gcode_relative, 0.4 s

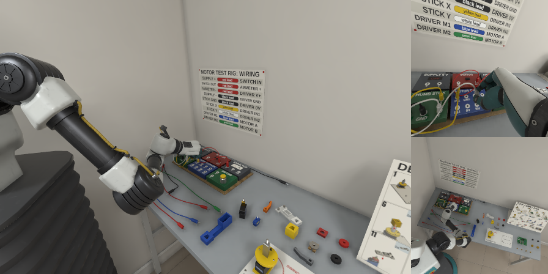R 385 -525 114, 46 -18 -87, 10 -96 25, 1, tips 15 36 125, 16 59 126, 7 45 66, -10 42 59, -22 41 53. Base. Camera -459 -511 580, 91 -7 -41, -11 -99 -7

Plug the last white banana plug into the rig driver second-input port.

G91 G1 X13.6 Y6.8 Z-26.7 A10.2 B-9.1 C-9.6 S0.0
